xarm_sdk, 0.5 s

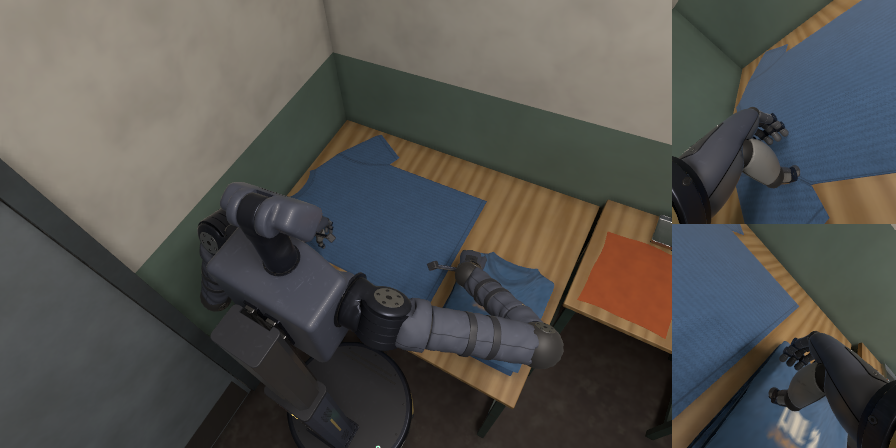R 464 -257 902, 0 0 -100, 97 25 0, 44, tips 15 18 125, 21 76 125, 4 76 125, -12 77 122, -28 79 109. L 369 223 886, 1 -3 -100, -97 -25 0, 49, tips 15 -15 125, 21 -79 126, 4 -79 125, -12 -80 122, -28 -82 109. Base. Camera -196 -456 2243, 38 41 -83, 54 -83 -16
right.set_servo_cartesian([464.4, -257.0, 901.7, 179.8, -0.2, 104.6])
right.set_gripper_position(388)
right.move_thumb(15.1, 17.5, 124.5)
right.move_index(20.8, 76.2, 124.9)
right.move_middle(4.1, 76.5, 124.9)
right.move_ring(-12.3, 76.9, 121.9)
right.move_little(-27.8, 78.8, 109.4)
left.set_servo_cartesian([369.3, 222.9, 885.9, -179.9, -1.7, -75.5])
left.set_gripper_position(437)
left.move_thumb(15.2, -14.8, 124.5)
left.move_index(21.5, -79.3, 125.5)
left.move_middle(4.2, -79.1, 125.4)
left.move_ring(-12.4, -80.0, 121.7)
left.move_little(-27.6, -81.8, 109.3)
base.move(0.0, 0.0, 0.0)

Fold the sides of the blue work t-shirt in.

right.set_servo_cartesian([464.0, -256.9, 902.3, 179.8, -0.2, 104.6])
right.set_gripper_position(391)
right.move_thumb(15.3, 17.3, 124.4)
right.move_index(20.7, 76.3, 124.9)
right.move_middle(4.1, 76.6, 124.9)
right.move_ring(-12.3, 77.3, 121.8)
right.move_little(-27.8, 79.0, 109.5)
left.set_servo_cartesian([287.6, 294.7, 850.6, -181.1, -2.2, -75.8])
left.set_gripper_position(438)
left.move_thumb(15.3, -14.9, 124.6)
left.move_index(21.0, -78.6, 125.6)
left.move_middle(4.2, -78.7, 125.5)
left.move_ring(-12.4, -79.9, 121.7)
left.move_little(-27.6, -82.3, 109.2)
